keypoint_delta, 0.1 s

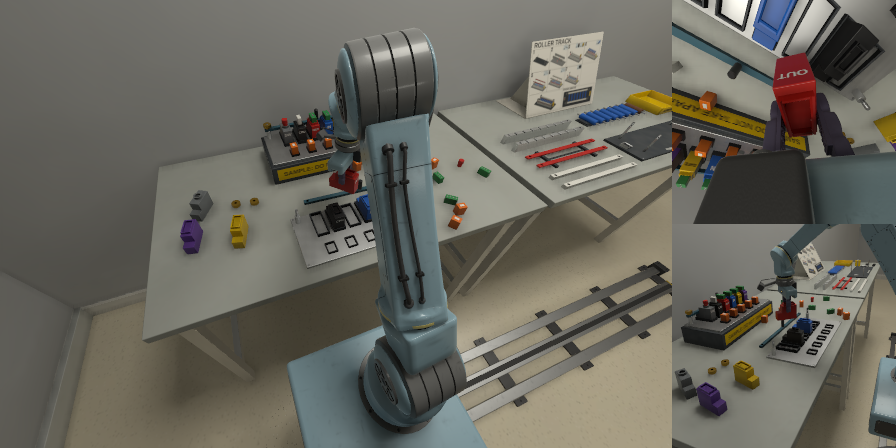R 32 480 594, 1 100 1, -46 1 -89, 29. Base. Head -20 50. Camera 615, 0 77 64, 100 0 0

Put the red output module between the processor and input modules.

R515488472491501470505499531
